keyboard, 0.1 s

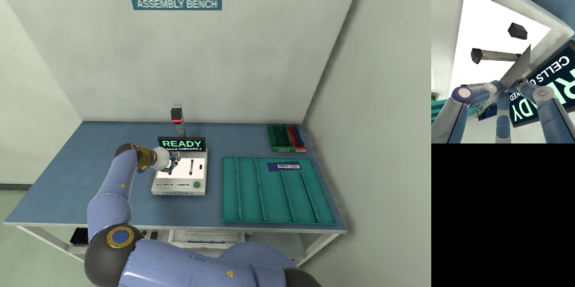R -172 647 527, 39 76 52, 1 -57 82, 6, tips 0 -9 147, 11 6 147, -10 6 147. Base. Head 0 46. Camera 738, 0 72 70, 100 0 0

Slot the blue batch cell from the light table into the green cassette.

> x6 thumb 0 1 0 index -1 -1 0 middle 1 -1 0
